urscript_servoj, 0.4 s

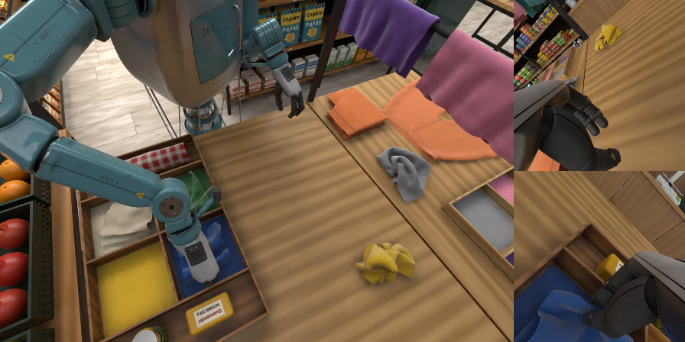R joints 89 77 -116 99 34 -44 90, 475 -503 788, 0 0 -100, 84 -55 0, 0, tips 15 35 124, 19 49 125, 4 47 124. L joints 13 -3 -44 126 -20 -94 23, 396 5 853, 8 -1 -100, -97 22 -9, 30, tips 15 -24 124, 21 -70 125, 4 -69 125. Torso joints 276. Base. Camera 599 -538 1379, -26 47 -85, 85 53 4
servoj([1.5548, 1.3469, -2.0326, 1.7278, 0.5879, -0.7722, 1.5718]) # right
rq_move(255) # right
set_thumb([0.015, 0.035, 0.124]) # right
set_index([0.019, 0.049, 0.125]) # right
set_middle([0.004, 0.047, 0.124]) # right
servoj([0.2268, -0.0556, -0.7610, 2.2009, -0.3471, -1.6377, 0.4010]) # left
rq_move(174) # left
set_thumb([0.015, -0.024, 0.124]) # left
set_index([0.021, -0.070, 0.125]) # left
set_middle([0.004, -0.069, 0.125]) # left
set_torso([0.276])
set_base([0.000, 0.000, 0.0000])

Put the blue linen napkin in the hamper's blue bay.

servoj([1.5574, 1.3548, -2.0295, 1.7421, 0.5874, -0.7814, 1.5697]) # right
rq_move(173) # right
set_thumb([0.015, 0.023, 0.124]) # right
set_index([0.022, 0.072, 0.126]) # right
set_middle([0.004, 0.069, 0.126]) # right
servoj([0.2277, -0.0563, -0.7607, 2.1990, -0.3467, -1.6374, 0.4010]) # left
rq_move(173) # left
set_index([0.020, -0.070, 0.125]) # left
set_base([0.000, 0.000, 0.0001])
